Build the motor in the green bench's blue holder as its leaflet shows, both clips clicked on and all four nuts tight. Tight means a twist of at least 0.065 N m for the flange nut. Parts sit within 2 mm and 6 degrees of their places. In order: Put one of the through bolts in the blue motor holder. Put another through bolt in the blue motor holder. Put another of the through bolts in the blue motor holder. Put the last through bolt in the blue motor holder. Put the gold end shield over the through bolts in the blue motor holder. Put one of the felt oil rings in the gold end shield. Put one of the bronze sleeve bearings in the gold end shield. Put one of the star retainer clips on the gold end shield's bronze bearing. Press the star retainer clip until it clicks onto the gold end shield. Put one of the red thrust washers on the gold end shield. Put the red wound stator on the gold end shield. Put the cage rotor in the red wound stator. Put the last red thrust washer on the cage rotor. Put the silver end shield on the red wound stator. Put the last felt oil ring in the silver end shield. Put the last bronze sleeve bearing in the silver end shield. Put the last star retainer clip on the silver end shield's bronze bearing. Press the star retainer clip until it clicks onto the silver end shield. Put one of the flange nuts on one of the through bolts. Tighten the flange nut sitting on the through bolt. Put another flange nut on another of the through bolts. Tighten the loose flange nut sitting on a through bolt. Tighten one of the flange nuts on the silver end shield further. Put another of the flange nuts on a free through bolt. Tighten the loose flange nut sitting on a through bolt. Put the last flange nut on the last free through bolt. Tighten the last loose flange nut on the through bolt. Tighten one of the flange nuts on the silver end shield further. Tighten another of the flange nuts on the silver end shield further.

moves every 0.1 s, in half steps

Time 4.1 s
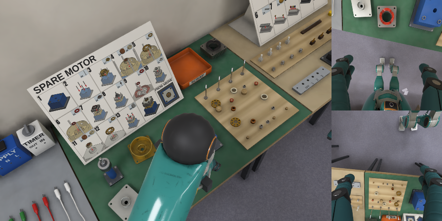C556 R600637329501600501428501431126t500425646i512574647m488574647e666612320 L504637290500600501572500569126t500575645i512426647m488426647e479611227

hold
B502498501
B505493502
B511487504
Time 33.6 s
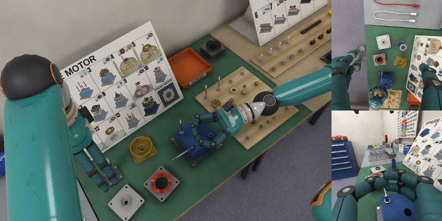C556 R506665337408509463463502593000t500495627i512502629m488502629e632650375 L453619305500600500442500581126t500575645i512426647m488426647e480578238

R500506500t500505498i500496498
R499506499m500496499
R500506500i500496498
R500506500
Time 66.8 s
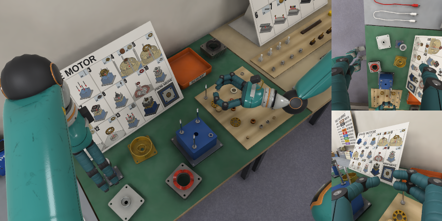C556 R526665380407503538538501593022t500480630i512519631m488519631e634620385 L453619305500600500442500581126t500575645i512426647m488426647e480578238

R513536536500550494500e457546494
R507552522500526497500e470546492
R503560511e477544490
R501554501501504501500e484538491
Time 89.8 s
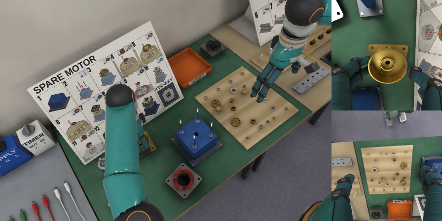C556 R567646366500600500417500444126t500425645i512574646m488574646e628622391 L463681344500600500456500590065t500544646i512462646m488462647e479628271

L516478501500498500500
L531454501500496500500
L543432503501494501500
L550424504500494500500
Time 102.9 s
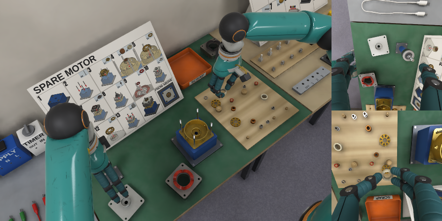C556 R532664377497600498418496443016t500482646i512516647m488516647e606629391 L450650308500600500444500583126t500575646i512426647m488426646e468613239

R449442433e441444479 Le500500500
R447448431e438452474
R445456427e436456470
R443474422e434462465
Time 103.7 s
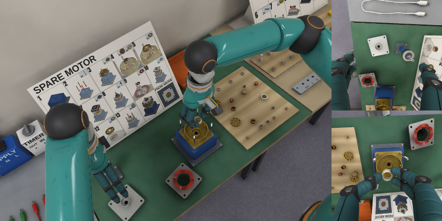C556 R511660348497600498418497443016t500482646i512516647m488516647e579617379 L450650308500600500444500583126t500575646i512426647m488426646e468613239

R492554491
R501534501
R501512501
hold
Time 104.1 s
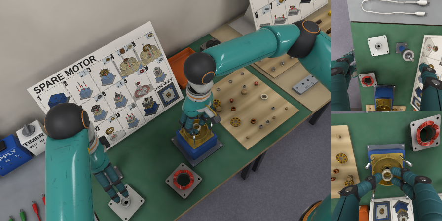C556 R510666347497600498418496443016t500482646i512516647m488516647e579621379 L450650308500600500444500583126t500575646i512426647m488426646e468613239

hold
R499502499
R497506500
R497514500
R500520500
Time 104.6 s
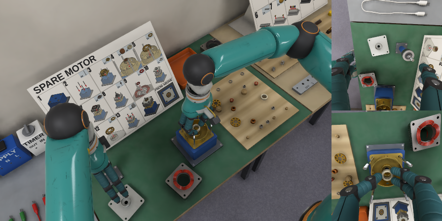C556 R510667347497600498418496443016t500482646i512516647m488516647e578622379 L450650308500600500444500583126t500575646i512426647m488426646e468613239

R500518500
R500514500
R500512500
R500510500
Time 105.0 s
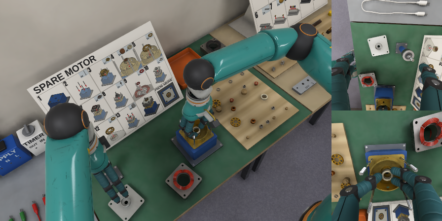C556 R510671347497600498418496443016t500482646i512516647m488516647e579624380 L450650308500600500444500583126t500575646i512426647m488426646e468613239

hold
hold
hold
Rt500501500i500499500m500499500
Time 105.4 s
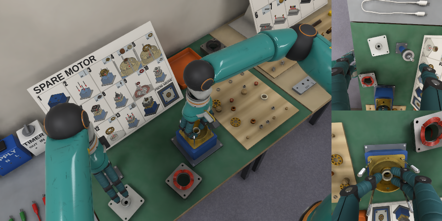C556 R510671347497600498418496443016t500482646i512515647m488516647e579625380 L450650308500600500444500583126t500575646i512426647m488426646e468613239

Rt500501500i500500501m500500501
Rt500498500i500502500m500502500
Rt500497500i500503500m500503500
Rt500496500i500503499m500503499
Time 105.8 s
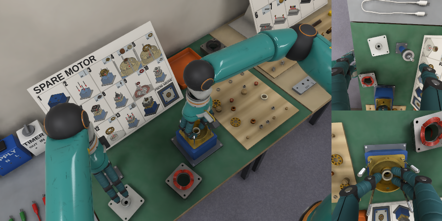C556 R510671347497600498418496443019t500481646i512517647m488517647e579625380 L450650308500600500444500583126t500575646i512426647m488426646e468613239

Rt500498500i500503500m500503500
hold
Rm500501500
R500496500i500502500
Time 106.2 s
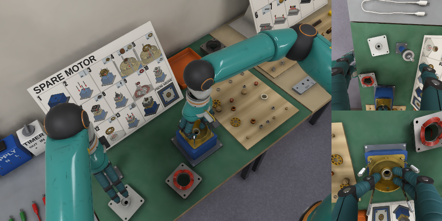C556 R510671347497600498418496443023t500479646i512519647m488520647e579624380 L450650308500600500444500583126t500575646i512426647m488426646e468613239

R500484500
R500472500i500501500
R500462500
R500466500
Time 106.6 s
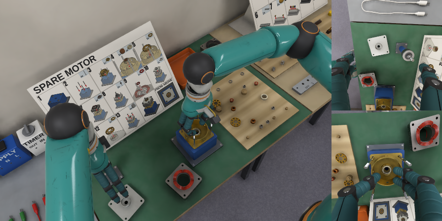C556 R510665348497600498418496443024t500479646i512520647m488520647e578622379 L450650308500600500444500583126t500575646i512426647m488426646e468613239

R499482499
hold
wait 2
Rt500497501i500502501m500503501
Rt500484505i500515504m500516504
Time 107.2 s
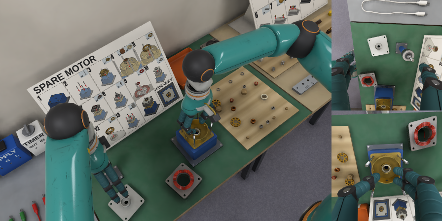C556 R510664347497600498418496443027t500477646i512522647m488522648e578621379 L450650308500600500444500583126t500575646i512426647m488426646e468613239

Rt500467505i500534504m500531504
Rt500454499i500542500m500544499
Rt500464496i500538496m500536497
Rt500478495i500524495m500526495
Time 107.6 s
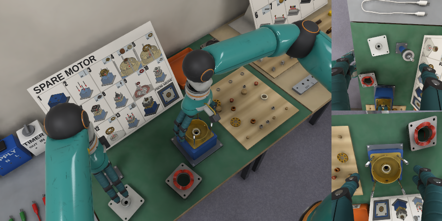C556 R510664347497600498418496443117t500432648i512566649m488566649e578621379 L450650308500600500444500583126t500575646i512426647m488426646e468613239

Rt500490497
hold
hold
R503476503t500508500i500492500m500492500e503482497
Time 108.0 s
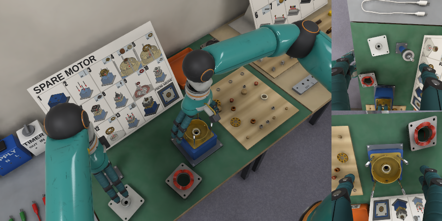C556 R510663347497600498418496443126t500426646i512573647m488574647e578621379 L450650308500600500444500583126t500575646i512426647m488426646e468613239

R506458505t500512500i500488500m500488500e505474497
R512464511500498500500i500489500m500489500e511482502
R516484515t500508499i500490499m500489499e517490508
R519494517501496499500t500506499i500489499m500489499e520496510
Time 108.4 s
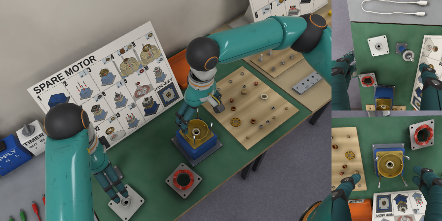C556 R513657350497600498419496442101t500439646i512558647m488558647e581617379 L450650308500600500444500583126t500575646i512426647m488426646e468613239

R522500520t500506500i500489500m500489500
R522500520500496500500t500506500i500488500m500488500
R522498520500496500500t500507500i500488495m500487495
R524500521501496499500t500508500i500488491m500488491
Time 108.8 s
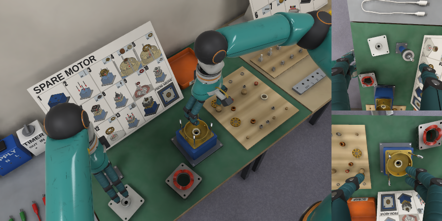C556 R518657354497600498421497439078t500447646i512542644m488542644e585617382 L450650308500600500444500583126t500575646i512426647m488426646e468613239

R524502521501496499500t500509500i500487485m500487485
R522502520500496500500t500509497i500489489m500489489
R522500520500496500500t500509493i500489493m500489493
R522502517500496500500t500509490i500490498m500490498
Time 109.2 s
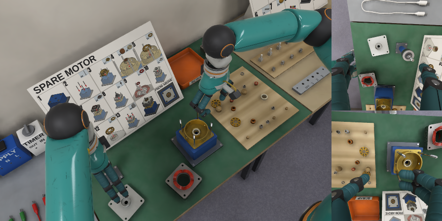C556 R523657359497600499423497437052t500459641i512528631m488528631e591618385 L450650308500600500444500583126t500575646i512426647m488426646e468613239

R524508518501496499500t500512486i500489499m500488499
R528520525500494497500t500511490i500494500m500495500
R537532533500490497500t500509494i500495500m500495500
R545554540501488499500t500506499i500496500m500497500
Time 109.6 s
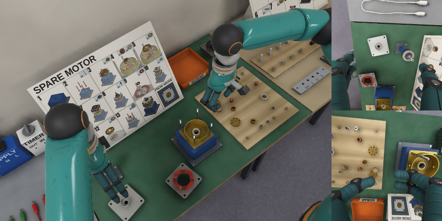C556 R530662365499600499427498432030t500472629i512519631m488519631e598620388 L450650308500600500444500583126t500575646i512426647m488426646e468613239

R551576542501488499500t500505500e565526520
R552586544501486499500t500508500
R549582544501486499500
R543570536501488499500t500505500
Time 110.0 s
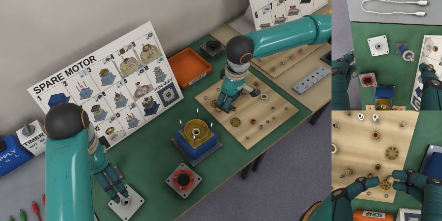C556 R540680374500600500434500425020t500479630i512517631m488517631e611627392 L450650308500600500444500583126t500575646i512426647m488426646e468613239

R534554528500492500500t500500499i500499499m500498499
R518530516500496500500t500503498i500496498m500496498
Rt500501500i500499500m500499500
Rt500504499i500498499m500498499
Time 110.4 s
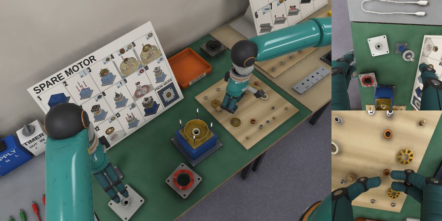C556 R544686377500600500436500423016t500481629i512515630m488515630e617630392 L450650308500600500444500583126t500575646i512426647m488426646e468613239

Rt500501501i500502501m500502501
R500502500t500500501i500502501
R501512501
R501520501
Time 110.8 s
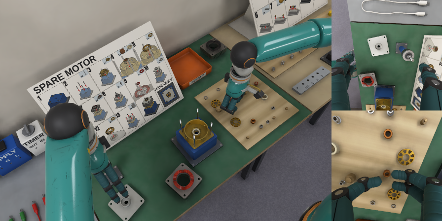C556 R544687377500600500435500424017t500482629i512516631m488517630e617630393 L450650308500600500444500583126t500575646i512426647m488426646e468613239

R499522501
R500518500
R500518500
R500516500
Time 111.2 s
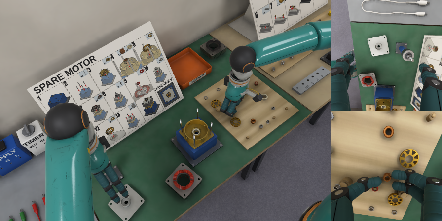C556 R544691378500600500436500424017t500482630i512516631m488517630e617632393 L450650308500600500444500583126t500575646i512426647m488426646e468613239

R500510500
hold
hold
Rt500505500i500496500m500496500
Ri500495500m500495500
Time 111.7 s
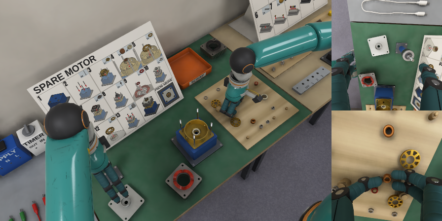C556 R544692378500600500435500424013t500484630i512515631m488515630e617633393 L450650308500600500444500583126t500575646i512426647m488426646e468613239

Rt500505500i500495500
Rt500504500i500495500m500495500
Rt500503500i500495500m500495500
Rt500503500i500495500m500495500
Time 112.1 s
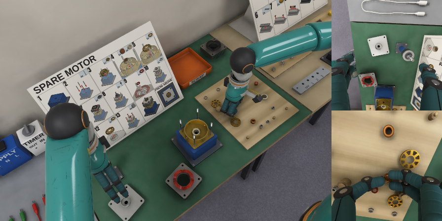C556 R544692377500600500436500424005t500488630i512510632m488511631e617632393 L450650308500600500444500583126t500575646i512426647m488426646e468613239

Rt500499500i500500499m500495500
Rm500494499
R500500500t500502498i500497498m500498498
R500494500t500504498i500496499m500499498
